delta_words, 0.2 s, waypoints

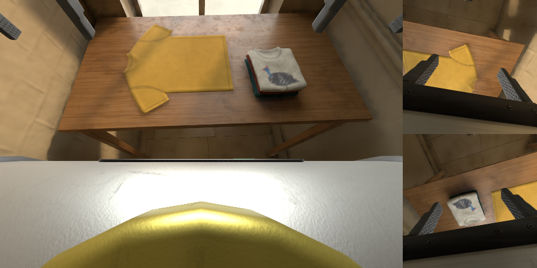R 239 131 230, 0 100 0, -100 0 0, 110. L -238 141 229, 0 100 0, -100 0 0, 110. Base. Head 0 69. Camera 1301, 0 93 36, 100 0 0

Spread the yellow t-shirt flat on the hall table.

R down 23 L down 23
